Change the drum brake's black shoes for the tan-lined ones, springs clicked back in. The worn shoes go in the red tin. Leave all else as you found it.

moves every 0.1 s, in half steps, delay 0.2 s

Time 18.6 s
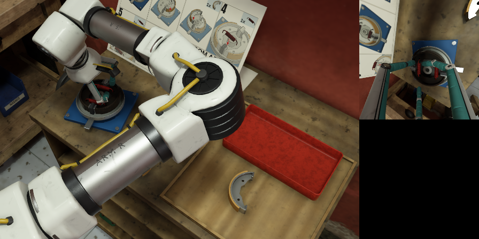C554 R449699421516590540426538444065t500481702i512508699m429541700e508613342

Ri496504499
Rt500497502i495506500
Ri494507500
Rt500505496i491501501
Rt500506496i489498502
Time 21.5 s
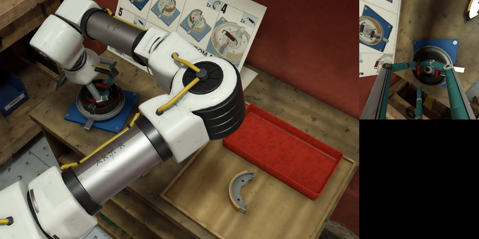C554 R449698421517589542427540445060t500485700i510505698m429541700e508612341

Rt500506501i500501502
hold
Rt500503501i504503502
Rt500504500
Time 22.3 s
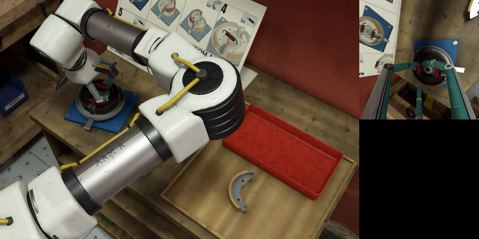C554 R449698422517589542427540445059t500489700i513507700m429541700e508612341

Rt500504497
Rt500501498
Rt500499499
Rt500496501
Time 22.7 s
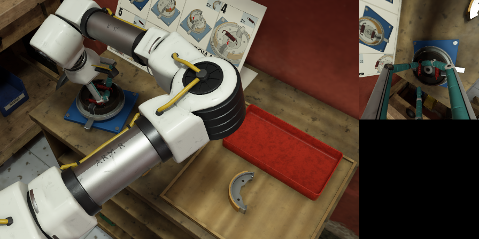C554 R449698422517589542427540445057t500492698i513507699m429541700e508612341

Rt500494503
Rt500495504
Rt500497504
Rt500502501
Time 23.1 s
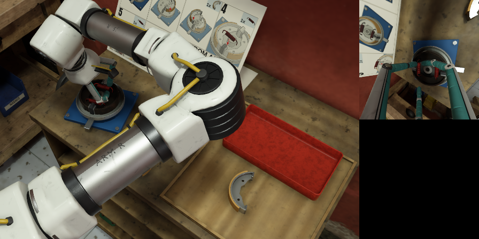C554 R449698421517589542427540445061t500486700i513507699m429541700e508612341

Rt500504498
hold
Rt500502498
hold
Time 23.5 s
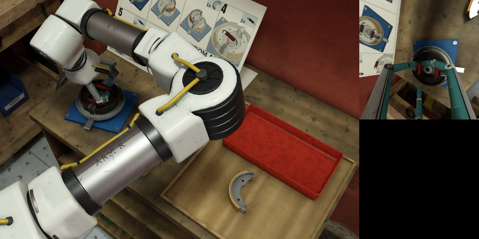C554 R449698421517589542427540445060t500488701i513507699m429541700e508612341

hold
hold
Ri496498500
hold
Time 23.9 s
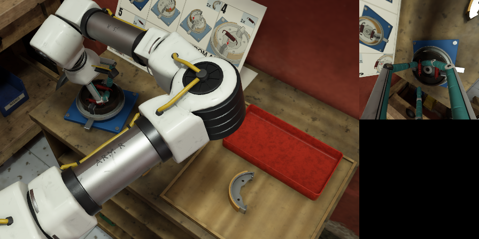C554 R449698421517589542427540445060t500489700i513507699m429541700e508612341

Ri496498500
Ri494497500
Rt500501500i493497499
Ri492496498
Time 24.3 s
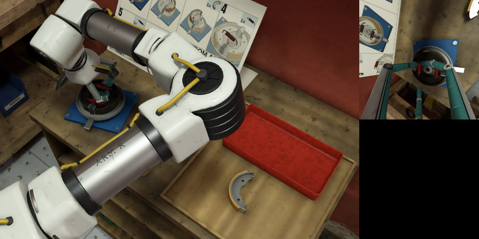C554 R449698421517589542427540445058t500489700i511506700m429541700e508612341

Rt500503499i492497496
Ri492497495
Rt500505498i493497495
hold
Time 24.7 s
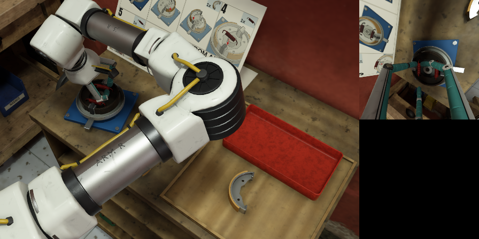C554 R449698421517589542427540445056t500488700i508505699m429541700e508612341

hold
hold
Rt500491500i510506500
Rt500487500i511506499
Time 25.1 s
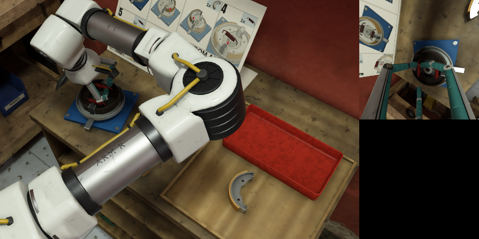C554 R449698421517589542427540445055t500489699i507505697m429541700e508612341

Rt500487500
Rt500499500i510507500
Rt500506500i504505501
Rt500508500i498501501
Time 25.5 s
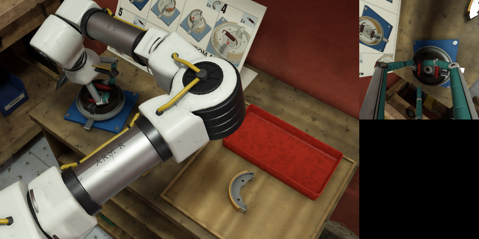C554 R449698421517589542427540445071t500476699i517510696m429541700e508612341

Ri493496501
Ri488493500
Ri488493500
Ri487493498
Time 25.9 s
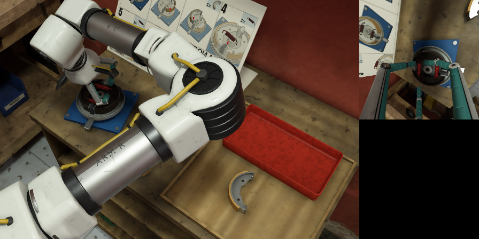C554 R449698421517589542427540445066t500484699i517511698m429541700e508612341

Ri489495498
Ri495500498
Ri506504500
Ri512507500
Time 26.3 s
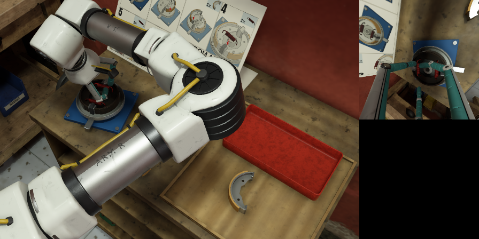C554 R449698421517589542427540445056t500485699i504504697m429541700e508612341

Ri515507501
R496500497i516509502
R495500498i512508503
Ri502502502
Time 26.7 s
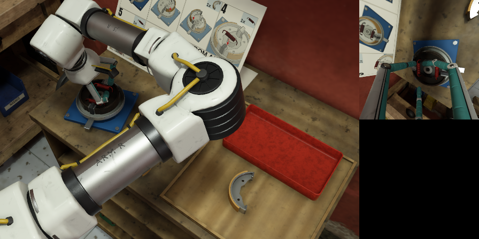C554 R449698421517589542427540445065t500485699i516510697m429541700e508612341

R496500500i492496501
Ri487494500
Ri485494499
Ri483493497
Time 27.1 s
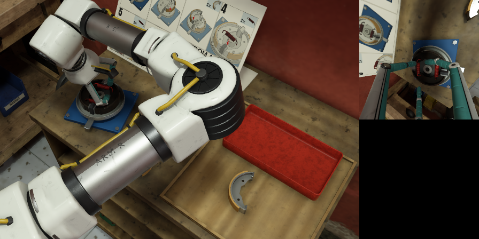C554 R449698421517589542427540445067t500484699i519511699m429541700e508612342

Ri485495496
Rt500501501i489498495
Ri499505497
Ri506509498
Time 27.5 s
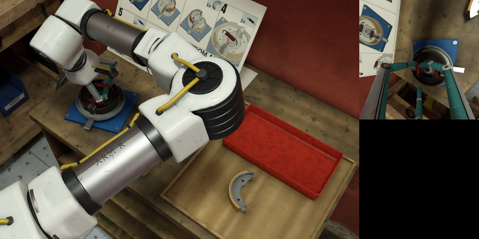C554 R449698421517589542427540445056t500484699i505503697m429541700e508613342

Ri509510499
Rt500501499i514511503
Ri520513506
Rt500499499i516511505
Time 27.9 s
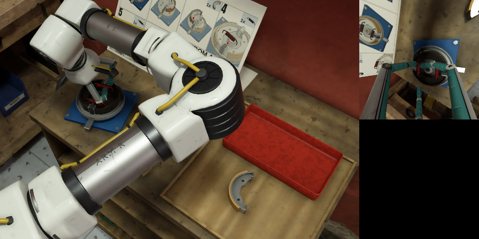C554 R449698422517589542427540445058t500485700i507506693m429541700e508613342

Ri510509505
R496494497i497501503
R498490496i494499503
R498488496
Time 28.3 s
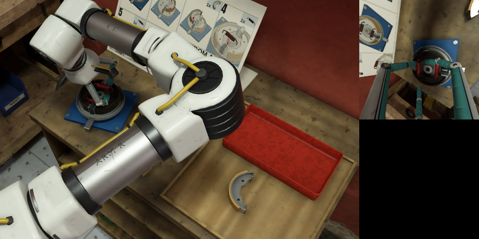C554 R449698422517589542427540444070t500485699i522513699m429541700e508613342

R499488498i495499501
R499490498i496500501
Ri496500501
Ri496500501
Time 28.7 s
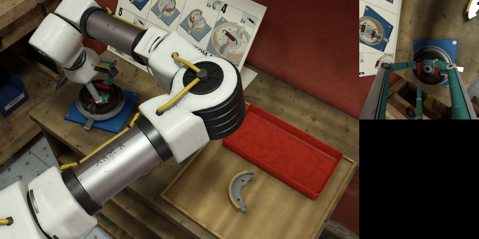C554 R449697421517589542427540444067t500485699i518512702m429541700e508612341

Ri496500501
Ri496500501
Ri496500501
Ri496500501
Ri496500501
Ri496500501
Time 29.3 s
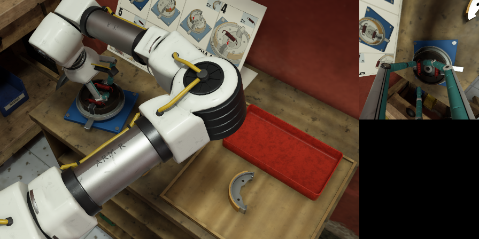C554 R449696421517589542427540445065t500485699i515511705m429541700e508612341

Ri496500501
Ri496500501
hold
Ri496500501
Ri496500501
Ri496500501
Ri496500501
